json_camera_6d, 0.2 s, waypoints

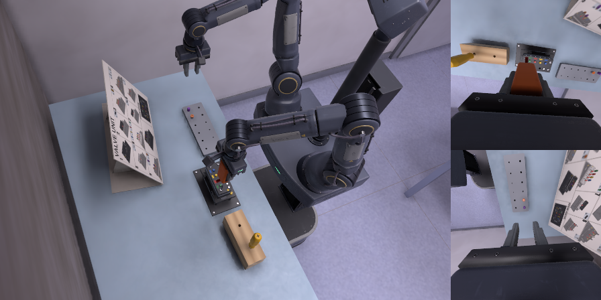R -122 -285 1356, -12 49 86, -91 30 -30, 29. L 4 67 1213, -14 49 86, -45 -81 38, 42. Base. Camera 1349, 12 -49 -86
{"right": {"position": [-0.122, -0.285, 1.356], "rotation": [0.403, 0.819, -0.408, -0.907, 0.297, -0.299], "gripper": 0.029}, "left": {"position": [0.004, 0.067, 1.213], "rotation": [-0.880, 0.339, -0.331, -0.454, -0.805, 0.382], "gripper": 0.042}, "base": [0.000, 0.000, 0.000]}

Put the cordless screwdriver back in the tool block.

{"right": {"position": [-0.123, -0.285, 1.356], "rotation": [0.402, 0.821, -0.406, -0.907, 0.297, -0.297], "gripper": 0.029}, "left": {"position": [0.004, 0.068, 1.215], "rotation": [-0.885, 0.341, -0.318, -0.450, -0.803, 0.390], "gripper": 0.032}, "base": [0.000, 0.000, 0.000]}
